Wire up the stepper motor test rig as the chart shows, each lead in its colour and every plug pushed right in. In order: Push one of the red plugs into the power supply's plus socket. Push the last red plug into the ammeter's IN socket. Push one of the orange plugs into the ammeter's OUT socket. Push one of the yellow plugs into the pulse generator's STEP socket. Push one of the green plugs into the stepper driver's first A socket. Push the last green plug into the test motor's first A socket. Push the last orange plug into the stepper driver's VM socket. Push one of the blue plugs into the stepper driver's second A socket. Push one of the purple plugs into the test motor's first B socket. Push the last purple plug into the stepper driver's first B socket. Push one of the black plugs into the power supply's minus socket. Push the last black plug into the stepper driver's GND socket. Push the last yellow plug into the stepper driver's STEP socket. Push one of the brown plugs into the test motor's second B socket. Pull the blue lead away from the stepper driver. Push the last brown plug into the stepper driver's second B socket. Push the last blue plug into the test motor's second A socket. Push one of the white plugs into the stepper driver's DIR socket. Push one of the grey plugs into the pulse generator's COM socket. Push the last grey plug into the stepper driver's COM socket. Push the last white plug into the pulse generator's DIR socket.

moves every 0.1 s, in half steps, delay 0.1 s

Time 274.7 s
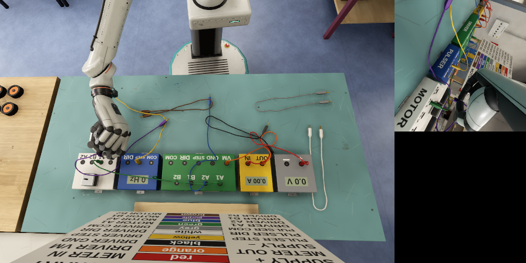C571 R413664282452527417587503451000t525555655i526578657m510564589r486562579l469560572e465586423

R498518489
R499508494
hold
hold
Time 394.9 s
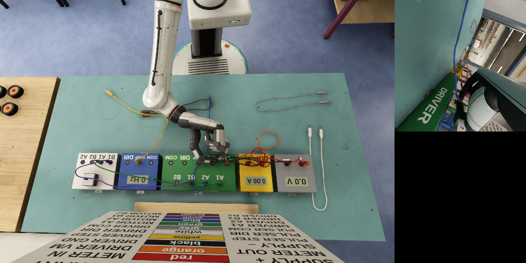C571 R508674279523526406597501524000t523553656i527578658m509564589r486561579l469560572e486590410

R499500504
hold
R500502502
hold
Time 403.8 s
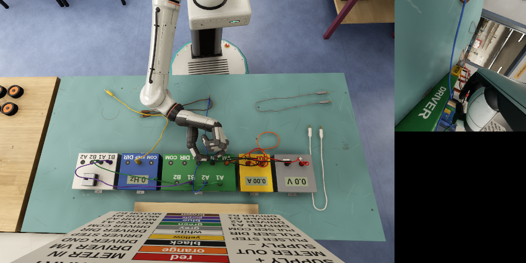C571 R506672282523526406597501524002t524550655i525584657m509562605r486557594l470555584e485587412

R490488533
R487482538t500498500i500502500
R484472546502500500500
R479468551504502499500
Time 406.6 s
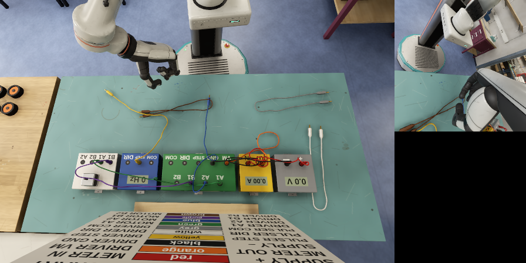C571 R463660352509595470569516570005t524548655i525586657m509562605r486557594l470555584e483566433

R478510533523496522500
R478512533523496520500
R478516533521496518500
R478518533521496518500
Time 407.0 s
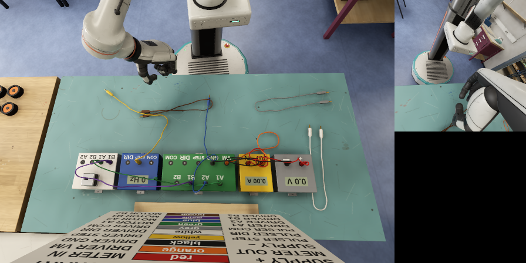C571 R456663360494599486565514575005t524548655i525586657m509562605r486557594l470555584e484568431

R480522533523496518500
R482524534523496518500
R482528534523496518500
R484532534522496516500
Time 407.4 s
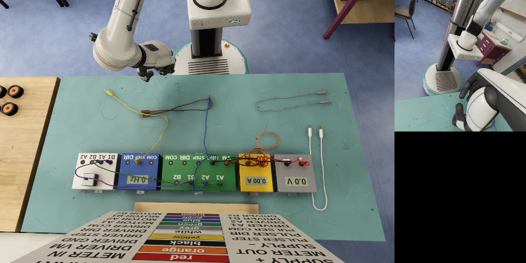C571 R451668368481598503560509579005t524548655i525586657m509562605r486557594l470555584e485571426

R484532532519500509500
R483532528513502504500
R485526520510502502500
R491520515506502499500
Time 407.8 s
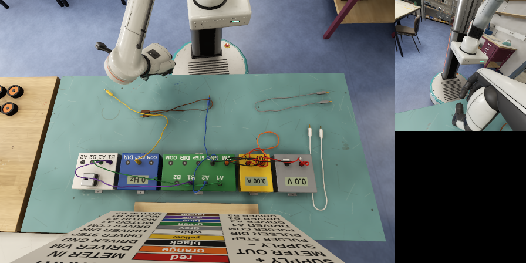C571 R447676375475596515560502580005t524548655i525586657m509562605r486557594l470555584e483575423

R497510508
hold
hold
hold
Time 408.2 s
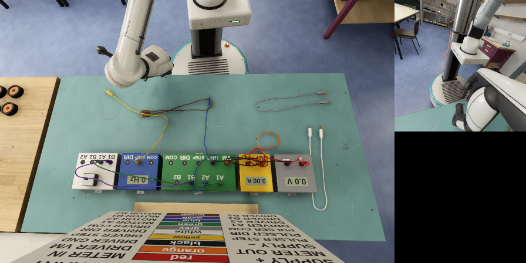C571 R446678376476596517560501580005t524548655i525586657m509562605r486557594l470555584e483576422

hold
hold
R502498500
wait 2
R502498502
hold
B500499500
B502493500
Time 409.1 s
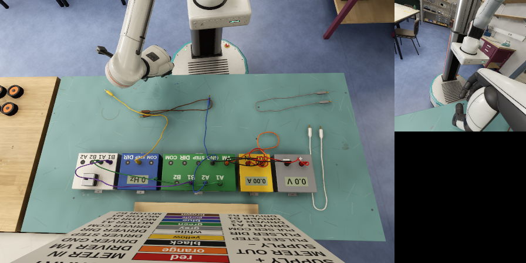C571 R446678376476596517560501580005t524548655i525586657m509562605r486557594l470555584e483576422

B505481500
B509467500
B511455500
B513447500
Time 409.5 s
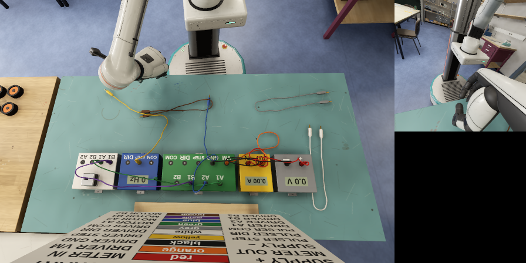C571 R436677373475595517560501580005t524548655i525586657m509562605r486557594l470555584e470576418

B514444500
B515444500
B514447500
B512453500
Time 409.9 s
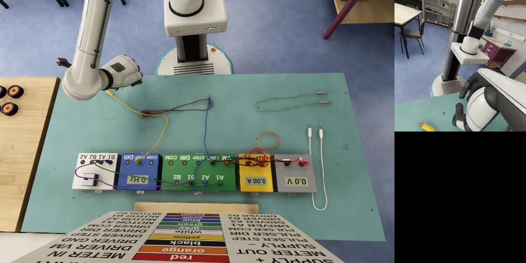C571 R412678364476596517560501580005t524548655i525586657m509562605r486557594l470555584e446576410

B509463500
B506474500
B503488500
hold
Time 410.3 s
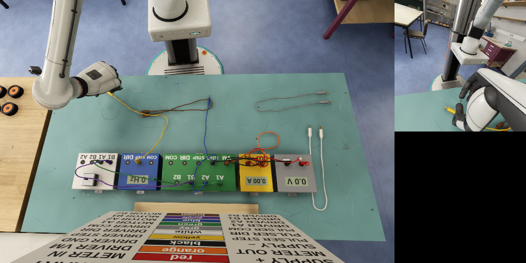C571 R397678360476596517560500580005t524548655i525586657m509562605r486557594l470555584e434576406

hold
hold
hold
R500506502
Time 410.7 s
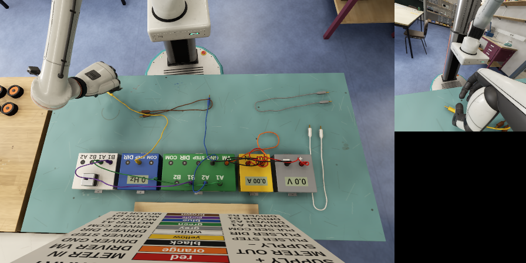C571 R398678360476596517560501580005t524548655i525586657m509562605r486557594l470555584e434576406

R499514504
R499526504
R500534502
R500538502
